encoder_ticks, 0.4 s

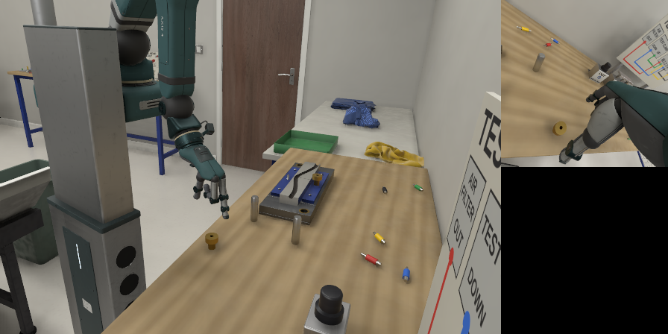R joints 104 41 144 -42 0, -17 -362 119, 0 0 -100, -25 -97 0, 72, tips 15 -13 123, 15 105 124, 6 44 74. Torso joints 850. Base. Camera -549 -836 490, 77 53 -36, 58 -81 4
3236,2516,3687,1569,2052,72,15,-13,123,15,105,124,6,44,74,850,0,0,2048

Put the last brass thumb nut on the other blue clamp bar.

3233,2559,3671,1542,2050,42,15,12,124,15,90,125,6,43,75,850,0,0,2048
